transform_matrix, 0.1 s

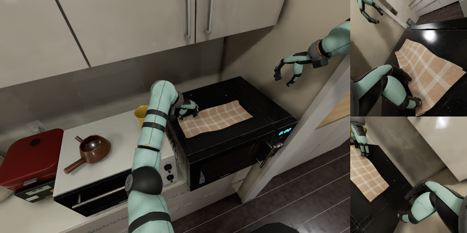R 471 -324 171, 0 0 -100, 100 9 0, 30, tips 13 18 104, 18 60 105, 3 60 105. L 587 -6 16, 17 0 -99, -1 100 0, 44, tips 12 -11 105, 18 -67 105, 3 -68 105. Camera 149 180 507, 67 -20 -71, -35 -93 -7
right matrix: -0.085 0.996 0.001 0.471 0.996 0.085 -0.003 -0.324 -0.003 0.001 -1.000 0.171; gripper: 0.030; thumb: 0.013 0.018 0.104; index: 0.018 0.060 0.105; middle: 0.003 0.060 0.105
left matrix: -0.986 -0.005 0.167 0.587 -0.005 1.000 0.000 -0.006 -0.167 -0.001 -0.986 0.016; gripper: 0.044; thumb: 0.012 -0.011 0.105; index: 0.018 -0.067 0.105; middle: 0.003 -0.068 0.105

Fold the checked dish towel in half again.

right matrix: -0.086 0.996 0.001 0.471 0.996 0.086 -0.003 -0.324 -0.003 0.001 -1.000 0.171
left matrix: -0.985 -0.004 0.172 0.597 -0.003 1.000 0.004 -0.007 -0.172 0.003 -0.985 0.019; index: 0.018 -0.067 0.106
